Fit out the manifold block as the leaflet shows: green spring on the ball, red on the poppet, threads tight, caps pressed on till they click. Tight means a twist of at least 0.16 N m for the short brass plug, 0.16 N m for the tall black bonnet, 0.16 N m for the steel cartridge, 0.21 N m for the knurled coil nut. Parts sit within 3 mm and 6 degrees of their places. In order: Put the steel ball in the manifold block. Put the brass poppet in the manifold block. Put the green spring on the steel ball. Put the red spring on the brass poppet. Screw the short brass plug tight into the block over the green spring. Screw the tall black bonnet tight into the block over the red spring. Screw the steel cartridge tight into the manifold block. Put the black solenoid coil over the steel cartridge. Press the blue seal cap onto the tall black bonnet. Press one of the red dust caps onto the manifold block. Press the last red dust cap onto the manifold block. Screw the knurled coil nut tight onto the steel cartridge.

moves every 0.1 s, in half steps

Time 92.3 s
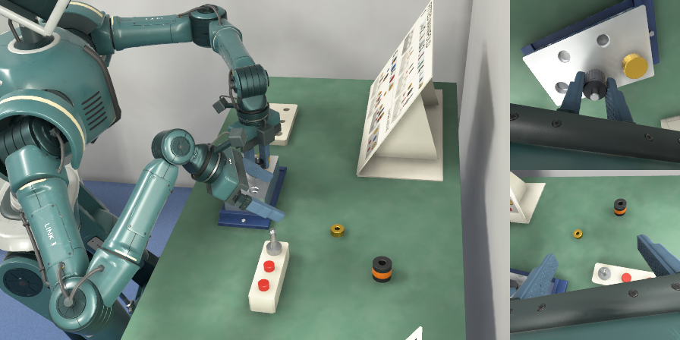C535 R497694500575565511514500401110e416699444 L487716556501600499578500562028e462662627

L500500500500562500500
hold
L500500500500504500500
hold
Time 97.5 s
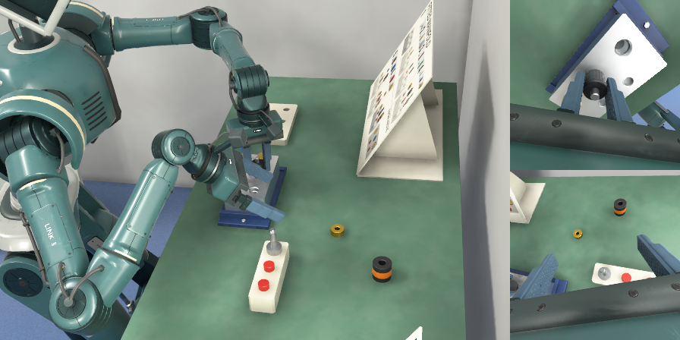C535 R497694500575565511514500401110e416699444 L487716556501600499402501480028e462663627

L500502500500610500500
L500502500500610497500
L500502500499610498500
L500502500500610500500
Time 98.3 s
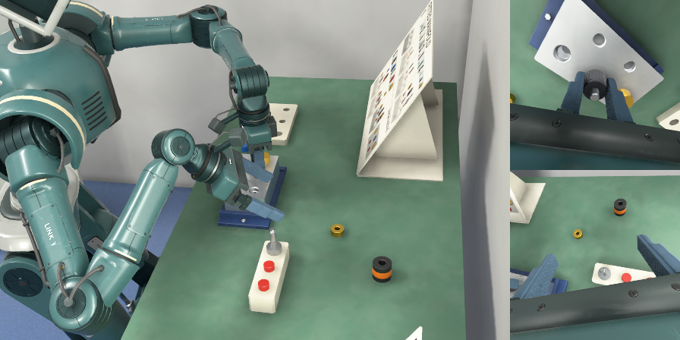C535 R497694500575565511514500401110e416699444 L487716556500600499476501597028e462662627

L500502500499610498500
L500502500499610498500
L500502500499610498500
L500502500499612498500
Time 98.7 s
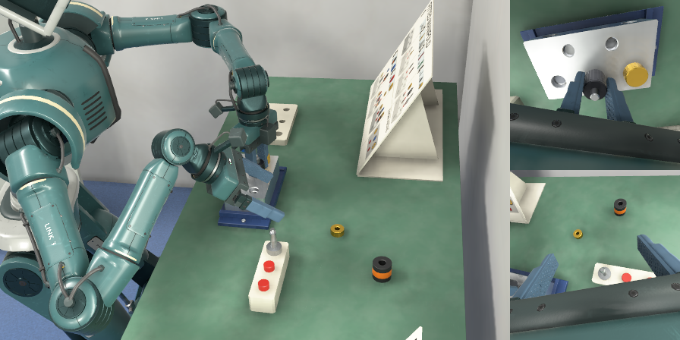C535 R497694500575565511514500401110e416699444 L487716556501600499563500577028e462662627

L500502500500602500500
L500500500500564500500
L500500500500524500500
hold
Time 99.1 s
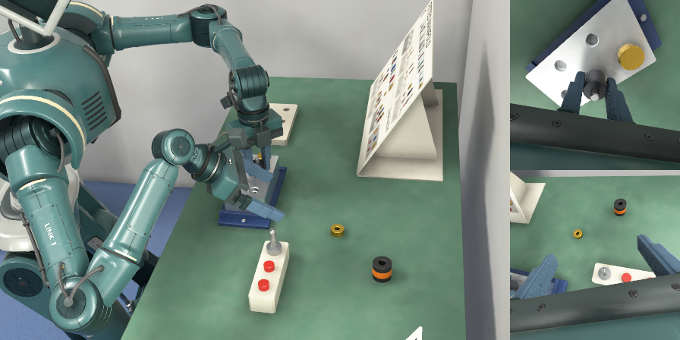C535 R497694500575565511514500401110e416699444 L487716556501600499588500547028e462662627

hold
L500500500500486500515
L500500500500470500507
L500500500500436500500
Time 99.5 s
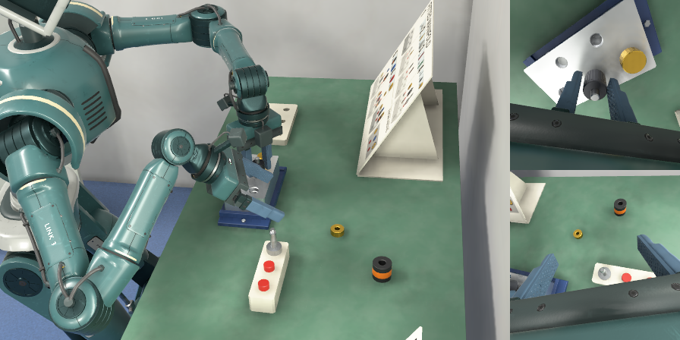C535 R497694500575565511514500401110e416699444 L487716556501600499579500561035e462662627

L500500500500404500500
L500500500500392500500
L500500500500390500500
L500500500500388500500
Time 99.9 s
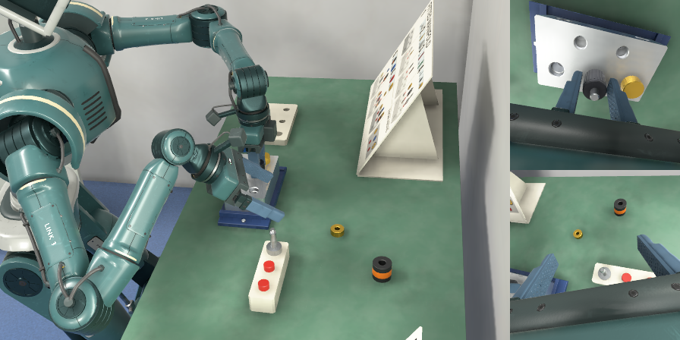C535 R497694500575565511514500401110e416699444 L487716556501600500511500599035e462662627

L500500500498388501500
L500500500498388501500
L500500500500386500500
L500500500500386500500
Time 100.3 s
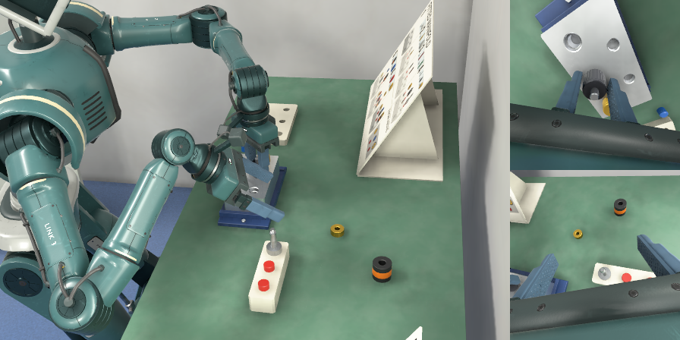C535 R497694500575565511514500401110e416699444 L487716556501600499433501575035e462662627

L500500500500388500500
L500500500500388500500
L500500500500388500500
L500500500498388501500
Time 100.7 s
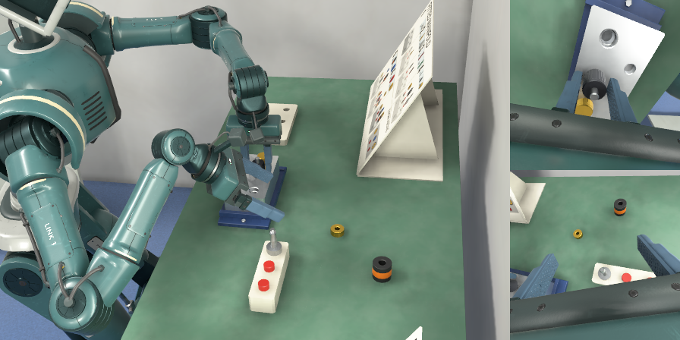C535 R497694500575565511514500401110e416699444 L487716556501600499400501501035e462663627

L500500500498388501500
L500500500500388500500
L500500500500388500500
L499500498500388500500
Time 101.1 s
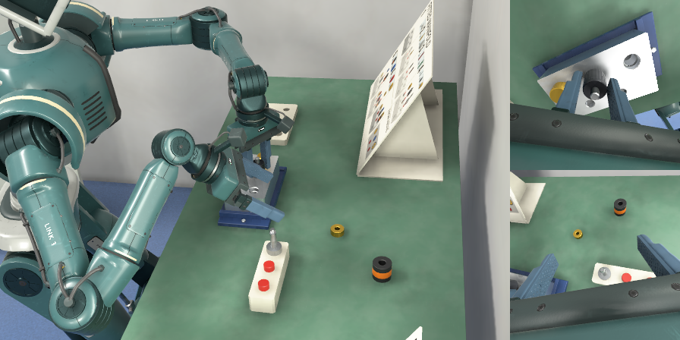C535 R497694500575565511514500401110e416699444 L487716556501600499432500427035e462664627

L500500500501388502500
L500500500500388503500
L500500500498388501500
L500500500500386500500
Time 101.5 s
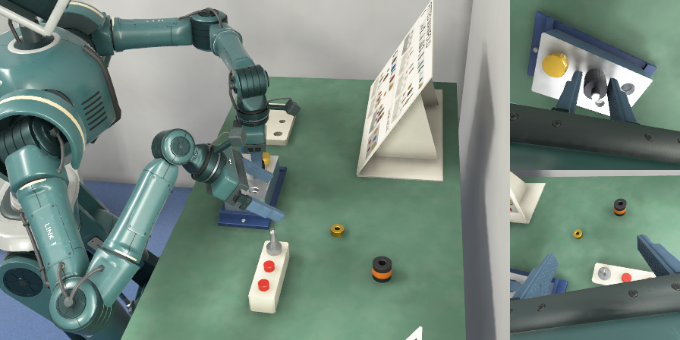C535 R497694500575565511514500401110e416699444 L487716556501600499509499400035e462664627

L500500500500388500500
L500500500500388500500
L500500500500386500500
L500500500501386502500
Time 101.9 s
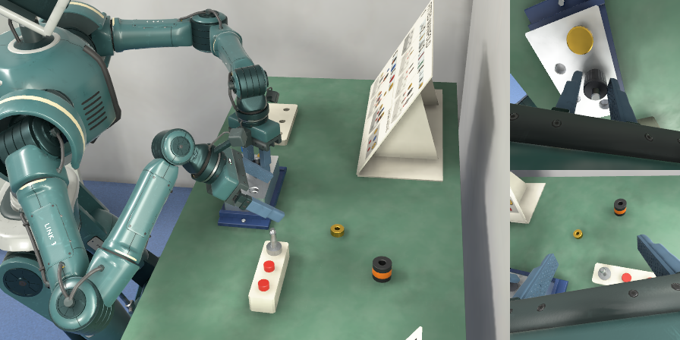C535 R497694500575565511514500401110e416699444 L487716556501600499580499440035e462665627

L500500500501392502500
L500500500500410500500
L500500500500436500481
L500500500498468501500
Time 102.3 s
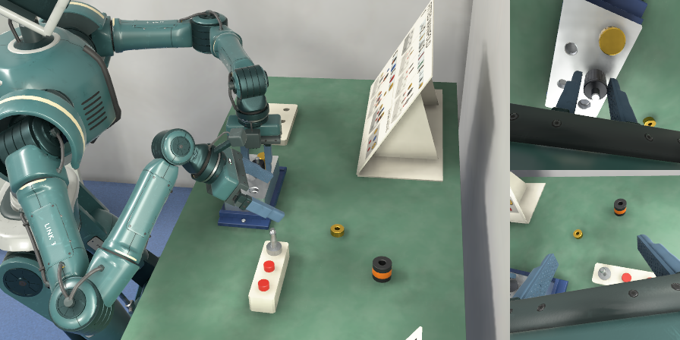C535 R497694500575565511514500401110e416699444 L487716556501600500600499494035e462666627

L500500500500500500500
L500500500500548500500
L500500500500590500500
L500500500500606500500
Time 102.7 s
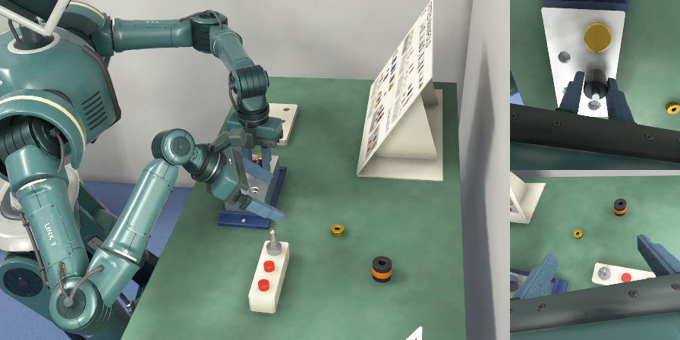C535 R497694500575565511514500401110e416699444 L487716556501600499588499453029e462665627

L500500500499608498500
L500500500499610498500
L500500500502610499500
L500500500500610497500
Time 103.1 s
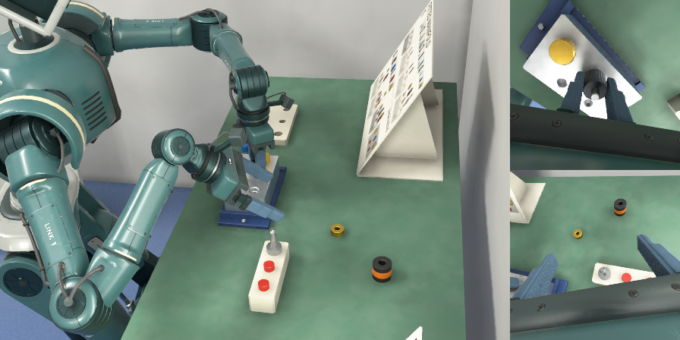C535 R497694500575565511514500401110e416699444 L487716556501600500526499404028e462665627

L500500500499610498500
L500500500500610500500
L500500500500610500500
L500500500499610498500
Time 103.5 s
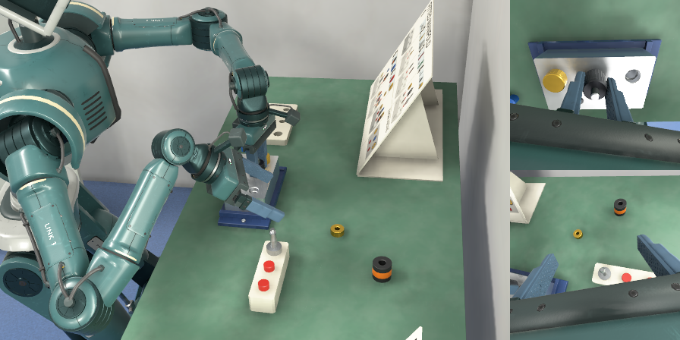C535 R497694500575565511514500401110e416699444 L487716556501600500447500415028e462664627

L500500500499610498500
L500500500500610500500
L500500500500610500500
L500500500499610498500
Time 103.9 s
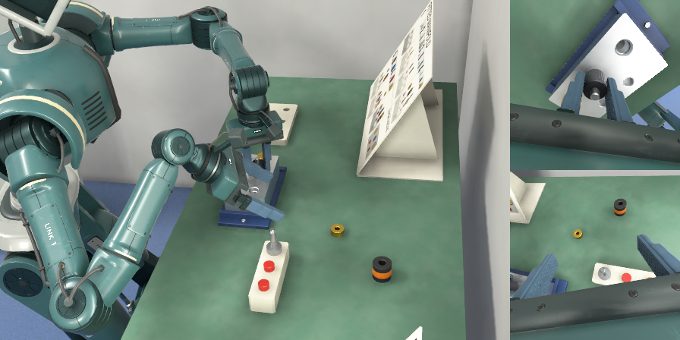C535 R497694500575565511514500401110e416699444 L487716556501600499402501480028e462663627

L500500500499610498500
L500500500499612498500
L500500500500610500500
L500500500499610498500
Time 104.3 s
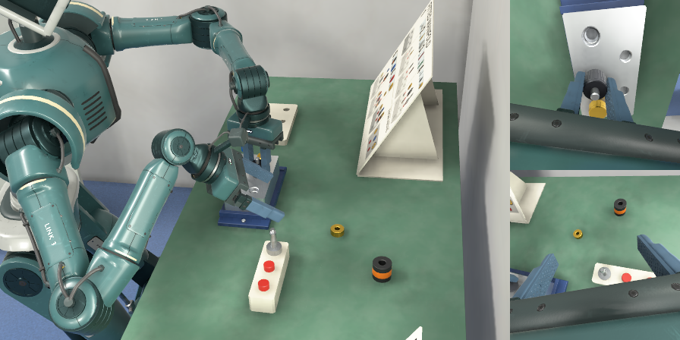C535 R497694500575565511514500401110e416699444 L487716556500600499418501558028e462663627

L500500500499610498500
L500500500500610497500
L500500500499610498500
L500500500499610498500
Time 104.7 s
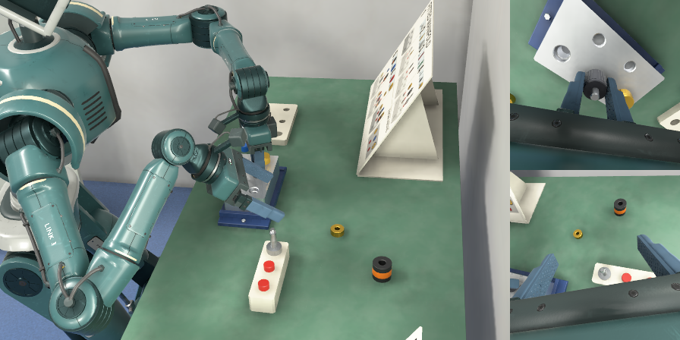C535 R497694500575565511514500401110e416699444 L487717556501600499487501599028e462662627

L500500500499610498500
L500500500499610498500
L500500500499610498500
L500500500500610500500
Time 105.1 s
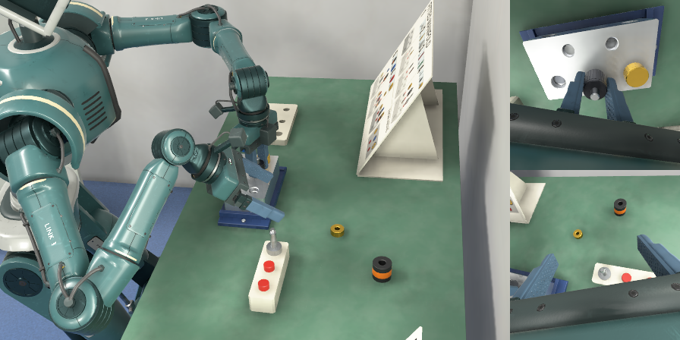C535 R497694500575565511514500401110e416699444 L487717556501600499563500578028e462662627

L500500500500602500500
L500500500500566500500
L500500500500524500500
hold
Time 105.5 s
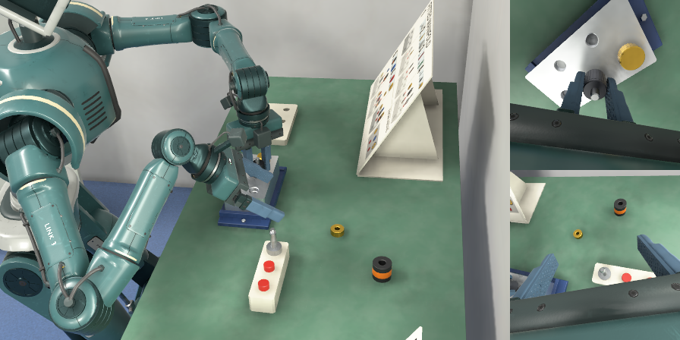C535 R497694500575565511514500401110e416699444 L487717556501600499588500547028e462662627

hold
L500500500500488500514
L500500500500470500507
L500500500500436500500
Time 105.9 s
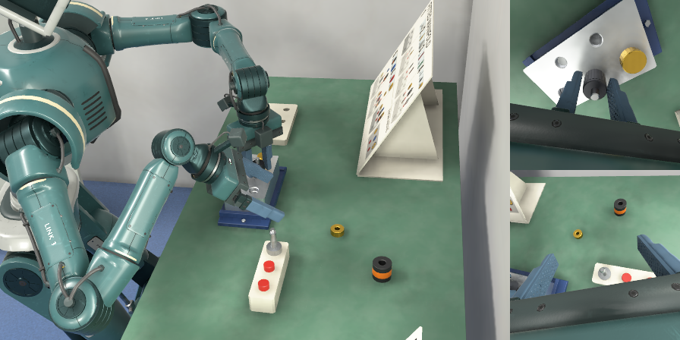C535 R497694500575565511514500401110e416699444 L488717556501600500579500561035e462662627

L500500500500406500500
L500500500500390500500
L500500500500388500500
L500500500500388500500
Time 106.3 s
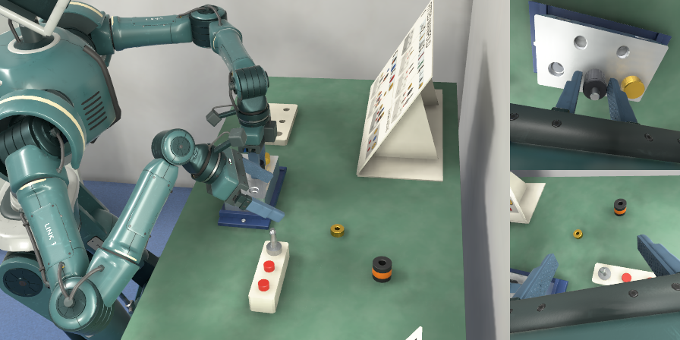C535 R497694500575565511514500401110e416699444 L488717556501600500511500599035e462662627

L499500498498386501500
L499500498498388501500
L500500500500390500500
L501500502500388500500
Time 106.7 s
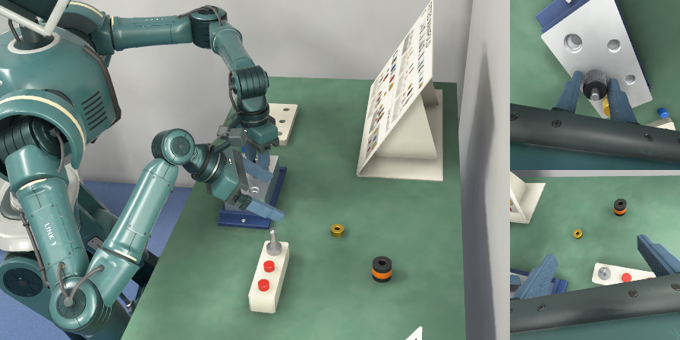C535 R497694500575565511514500401110e416699444 L487717556501600499434501575035e462662627

L500500500500388500500
L500500500500386500500
L500500500500388500500
L500500500500388500500
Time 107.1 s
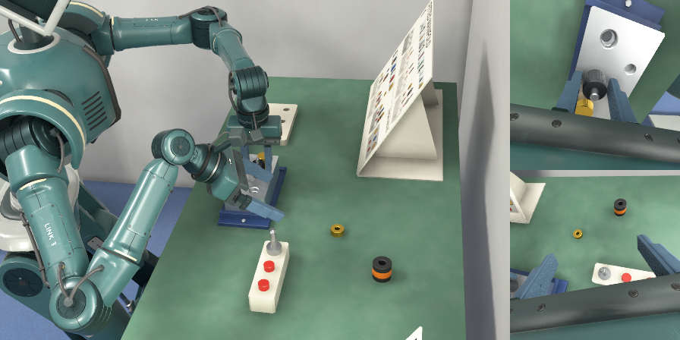C535 R497694500575565511514500401110e416699444 L487717556501600500400501502035e462663627

L500500500498386501500
L500500500498386501500
L500500500500388500500
L500500500500390500500
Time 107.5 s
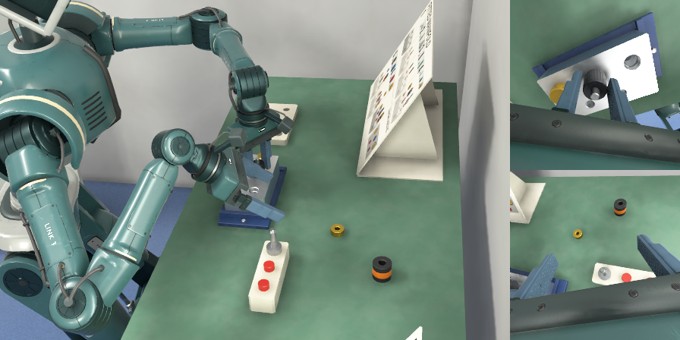C535 R497694500575565511514500401110e416699444 L487717556501600499425500434035e462664627

L500500500500388500500
L500500500501386502500
L500500500500388503500
L500500500498388501500
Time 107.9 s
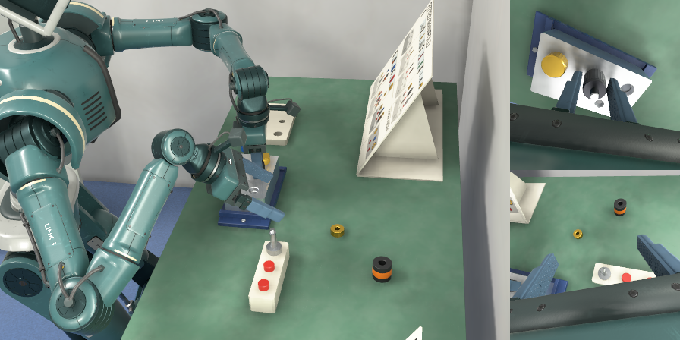C535 R497694500575565511514500401110e416699444 L487717556501600499509499400035e462664627

L500500500500388500500
L500500500500388500500
L500500500500388500500
L500500500500388500500
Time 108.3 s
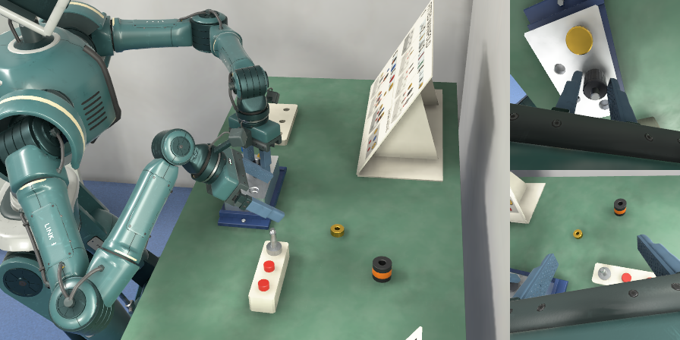C535 R497694500575565511514500401110e416699444 L487717556501600499580499440035e462665627

L500500500501392502500
L500500500501412502500
L500500500500434500481
L500500500500468500500
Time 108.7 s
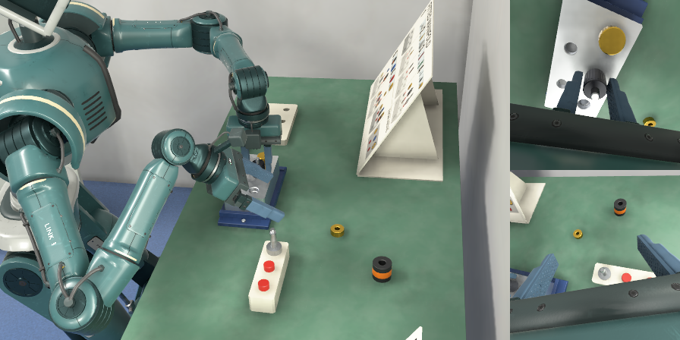C535 R497694500575565511514500401110e416699444 L487717556501600500600499495030e462666627

L500500500500502500500
L500500500500548500500
L500500500500588500500
L500500500500606500500
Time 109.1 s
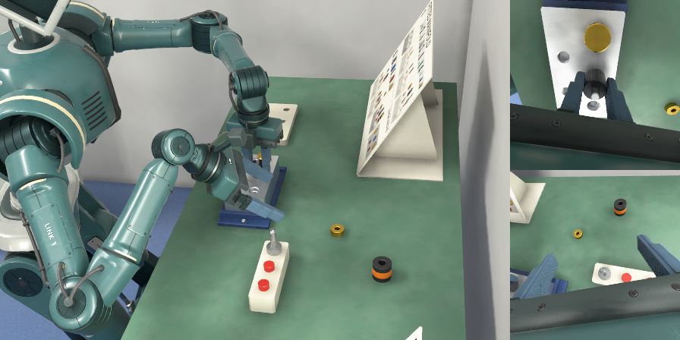C535 R497694500575565511514500401110e416699444 L487717556501600500588499453028e462665627

L500500500500610500500
L500500500500610500500
L500500500500610500500
L500500500499610498500
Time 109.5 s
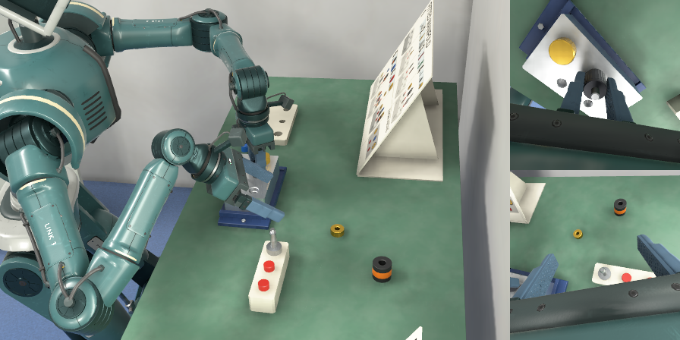C535 R497694500575565511514500401110e416699444 L487717556501600500526499404028e462665627

L500500500499610498500
L500500500500610500500
L500502500499610498500
L500502500499610498500
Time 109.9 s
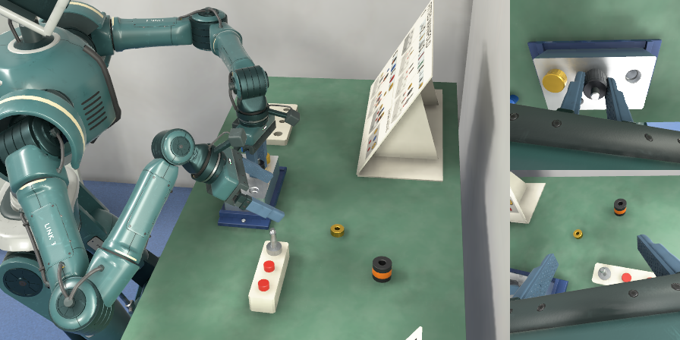C535 R497694500575565511514500401110e416699444 L487717556501600499447500415028e462664627

L500502500500610500500
L500502500500610500500
L500502500500610500500
L500502500500610500500
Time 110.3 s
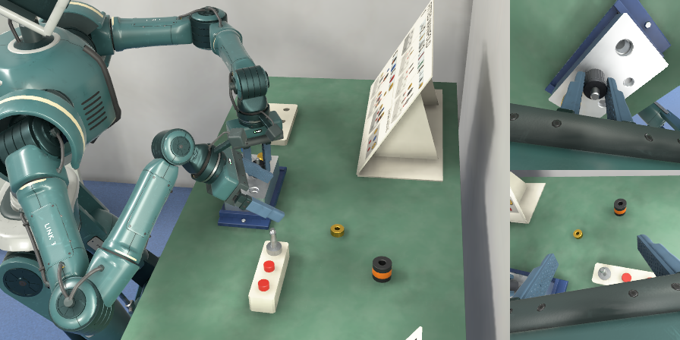C535 R497694500575565511514500401110e416699444 L487717556501600499402501480028e462663627

L499502498499610498500
L499502498499612498500
L499502498499610498500
L499502498500610500500
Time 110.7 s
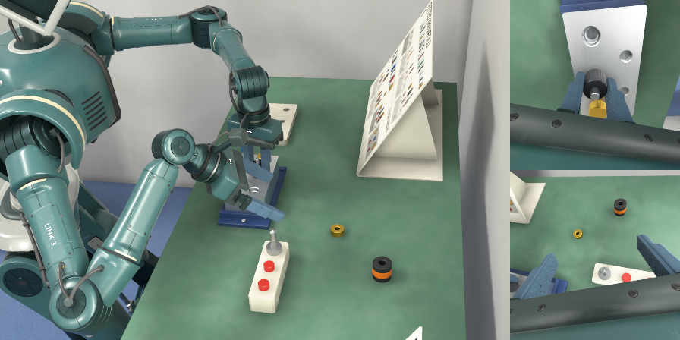C535 R497694500575565511514500401110e416699444 L488717556501600499418501558028e462663627

L499502498500610500500
L499502498499612498500
L499502498499612498500
L499502498499610498500
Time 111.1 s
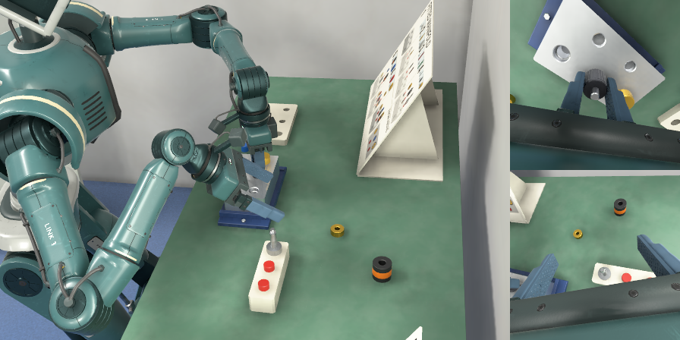C535 R497694500575565511514500401110e416699444 L488717556501600499487501599028e462662627

L499502498499610498500
L499502498499610498500
L499502498500610500500
L498502501500610500500
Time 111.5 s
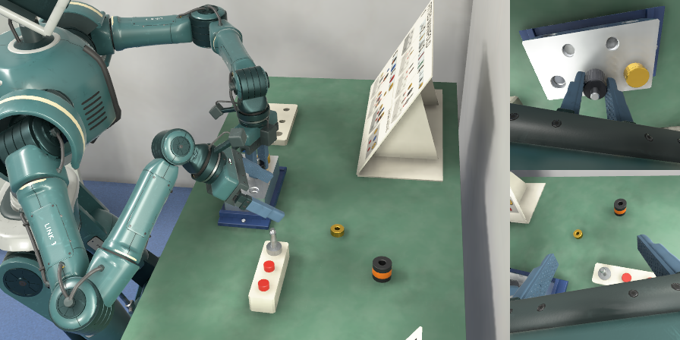C535 R497694500575565511514500401110e416699444 L488717556501600499563500577028e462662627

L498502501500604500500
L498500501500564500500
L500500500500524500500
L500500500500504500500
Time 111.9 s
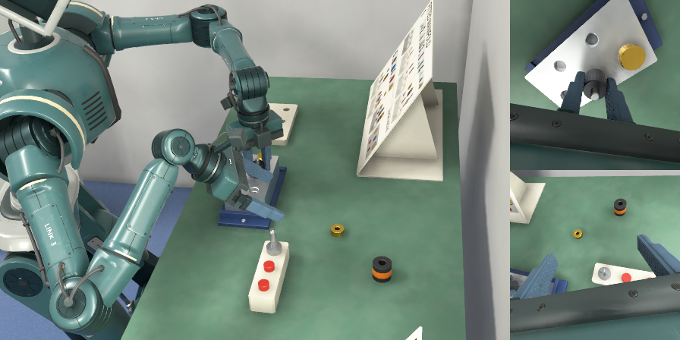C535 R497694500575565511514500401110e416699444 L488717556501600499588500547028e462662627

hold
L498500501500496500515
L500500500500486500507
L500500500500470500500
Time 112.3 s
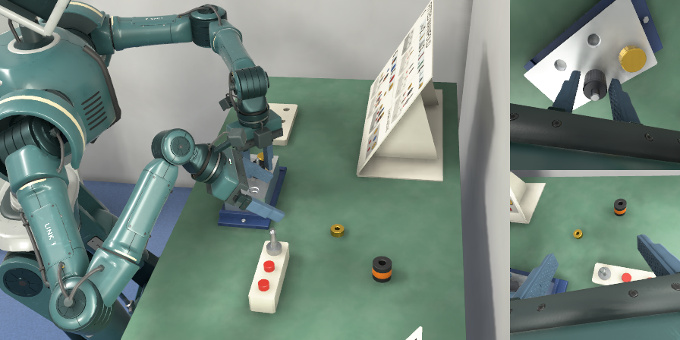C535 R497694500575565511514500401110e416699444 L487717556501600499585500553036e462662627

L500500500500438500500
L500500500500406500500
L500500500500390500500
L500500500500388500500
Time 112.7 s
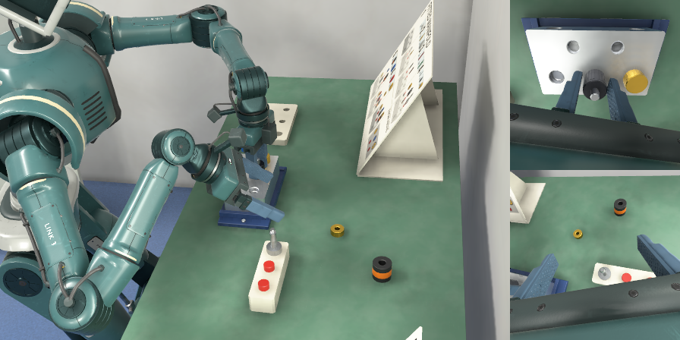C535 R497694500575565511514500401110e416699444 L487717556501600500531500595035e462662627

L500500500500388500500
L500500500498388501500
L500500500498388501500
L500500500500388500500
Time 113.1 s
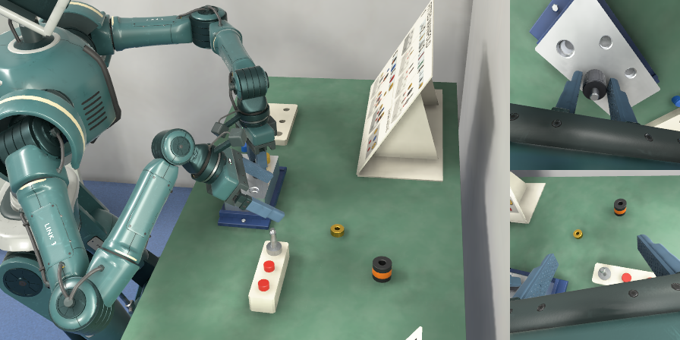C535 R497694500575565511514500401110e416699444 L487717556501600499451501587035e462663627

L500500500500386500500
L500500500500388500500
L500500500500388500500
L502500499500388500500
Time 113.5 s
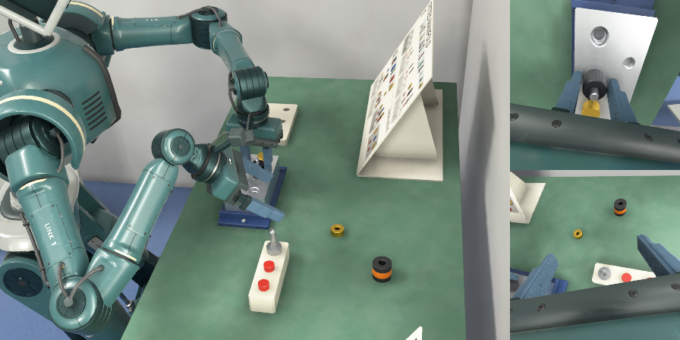C535 R497694500575565511514500401110e416699444 L487717556501600499402501522035e462663627

L500500500498388501500
L500500500498388501500
L500500500500386500500
L500500500501388502500
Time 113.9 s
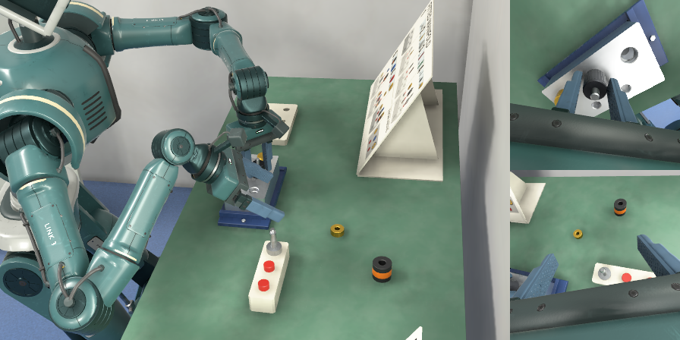C535 R497694500575565511514500401110e416699444 L487717556501600499419501442035e462664627

L500500500500388500500
L500500500500388500500
L500500500500388500500
L500500500498388501500
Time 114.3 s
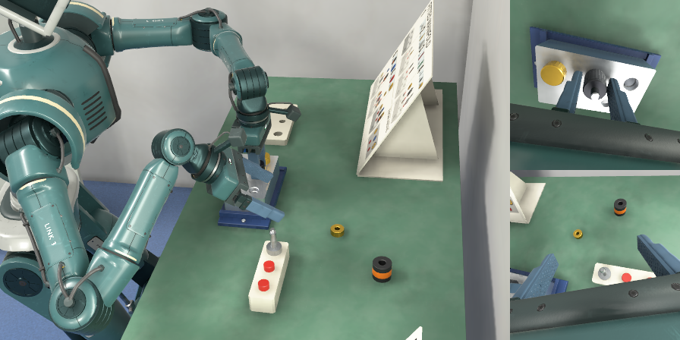C535 R497694500575565511514500401110e416699444 L487717556501600499488500401035e462664627

L500500500498386501500
L500500500500388500500
L500500500501388502500
L499500498501388502500
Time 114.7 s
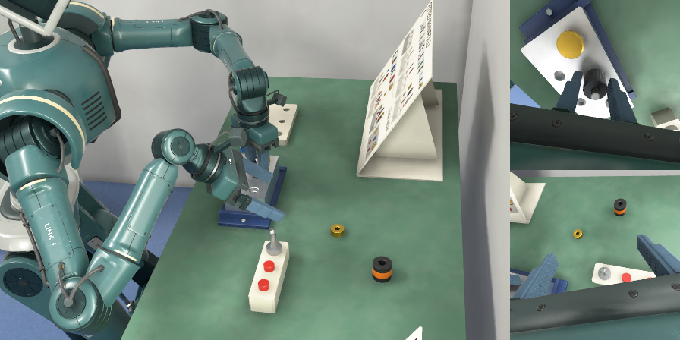C535 R497694500575565511514500401110e416699444 L487717556501600499566499425035e462665627

L500500500500388500500
L500500500500392500500
L500500500500410500500
L500500500500434500481
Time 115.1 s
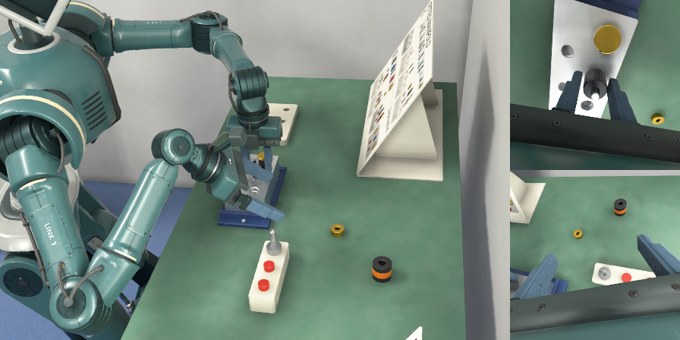C535 R497694500575565511514500401110e416699444 L487717556501600500599499487035e462666627

L500500500498468501500
L500500500498502501500
L500502500500546500500
L500502500502586499500
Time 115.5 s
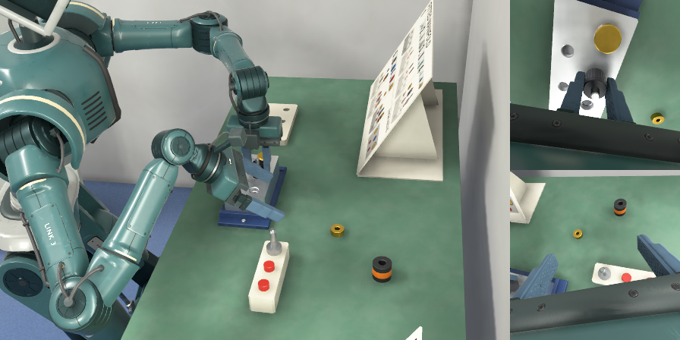C535 R497694500575565511514500401110e416699444 L487717556501600499596499473029e462666627

L500502500502604499500
L500502500500606500500
L500502500500606500500
L501502502499608498500
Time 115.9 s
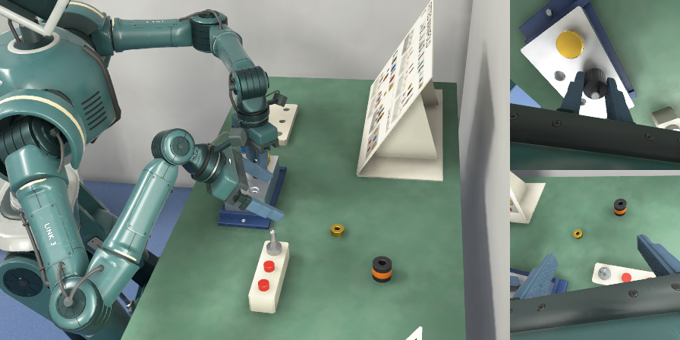C535 R497694500575565511514500401110e416699444 L487717556501600499548499412028e462665627

L500502500499608498500
L500502500500606497500
L502502499499606498500
L502502499499606498500
